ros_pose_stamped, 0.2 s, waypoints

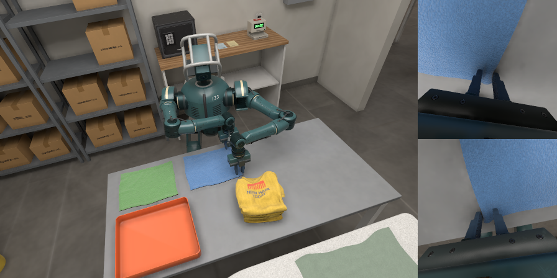R 252 119 815, 0 0 -100, 26 -97 1, 25. L 449 163 815, 10 3 -99, -27 96 0, 24. Base. Camera 1266 87 1818, -74 -6 -68, 0 100 -9
right_pose: {position: {x: 0.2523, y: 0.1194, z: 0.8150}, orientation: {x: 0.991, y: 0.130, z: 0.002, w: 0.003}}
right_gripper: {position: 0.0252}
left_pose: {position: {x: 0.4488, y: 0.1635, z: 0.8154}, orientation: {x: -0.134, y: 0.990, z: 0.006, w: 0.052}}
left_gripper: {position: 0.0238}
base: {forward: 0.0000, left: 0.0000, turn_left: 0.000}

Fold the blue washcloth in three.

right_pose: {position: {x: 0.2523, y: 0.1198, z: 0.8139}, orientation: {x: 0.991, y: 0.132, z: -0.002, w: 0.000}}
right_gripper: {position: 0.0004}
left_pose: {position: {x: 0.4481, y: 0.1647, z: 0.8124}, orientation: {x: -0.134, y: 0.989, z: 0.008, w: 0.053}}
left_gripper: {position: 0.0138}
base: {forward: 0.0001, left: -0.0004, turn_left: 0.000}
